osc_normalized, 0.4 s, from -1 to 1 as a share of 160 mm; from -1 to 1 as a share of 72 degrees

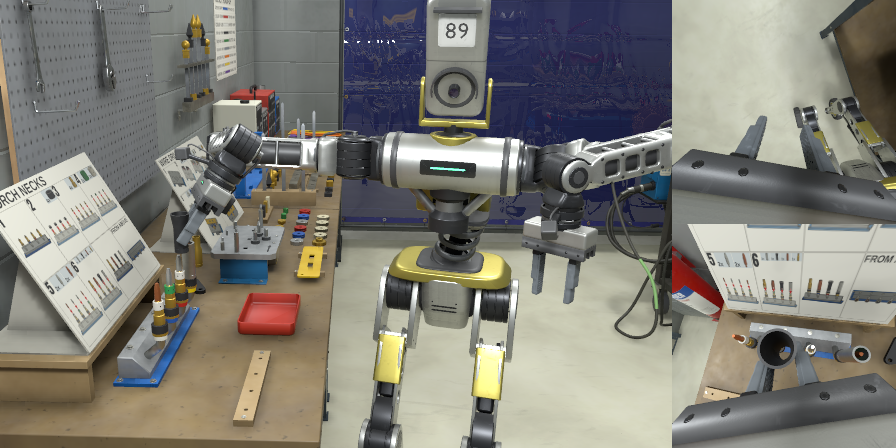R 430 -457 232, 33 -47 -82, -82 -57 0, 26. L 375 223 183, 0 0 -100, -46 -89 0, 47. Base. Camera 1493 156 618, -92 -27 -29, -28 96 1

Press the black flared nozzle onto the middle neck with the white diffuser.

[-0.177, -0.146, -0.068, -0.001, -0.002, -0.082, 0.71, 0.000, 0.000, 0.000, 0.000, 0.000, 0.000, 0.14, 0.000, 0.000, 0.000]
